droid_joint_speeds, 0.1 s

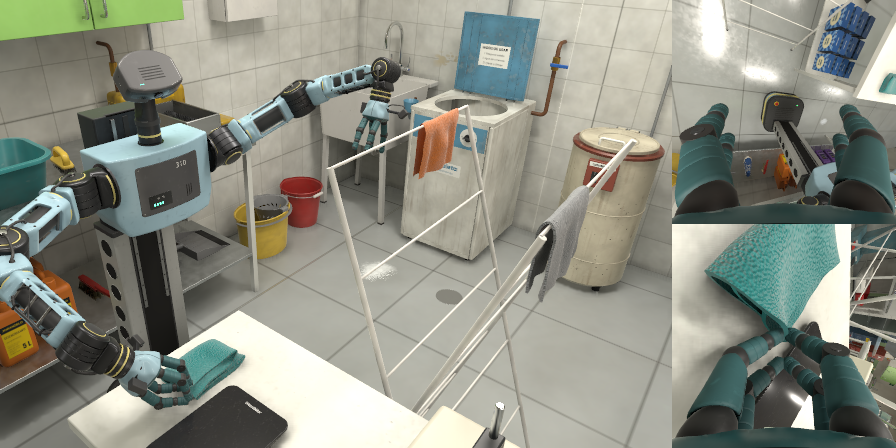R joints 93 64 -108 69 141 -55 -72, 601 -349 897, 39 59 -71, 40 58 71, 0, tips 19 -6 132, 19 8 132, -19 5 132, -19 -6 131. L joints 143 56 -129 54 -52 112 -78, 468 449 1155, 3 -33 -94, 22 -92 33, 112, tips 19 66 131, 19 -66 131, -19 -66 131, -19 66 131. Torso joints 632. Camera 1311 -775 1701, -54 69 -48, 78 62 2

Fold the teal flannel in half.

[-0.05, -0.09, 0.03, -0.14, 0.04, -0.03, -0.05, 1.00, 0.000, 0.000, 0.000, 0.000, 0.000, 0.000, 0.000, 0.000, 0.000, 0.000, 0.000, 0.000, 0.00, 0.00, 0.00, 0.00, 0.00, 0.00, 0.00, 0.00, 0.000, 0.000, 0.000, 0.000, 0.000, 0.000, 0.000, 0.000, 0.000, 0.000, 0.000, 0.000, 0.000]
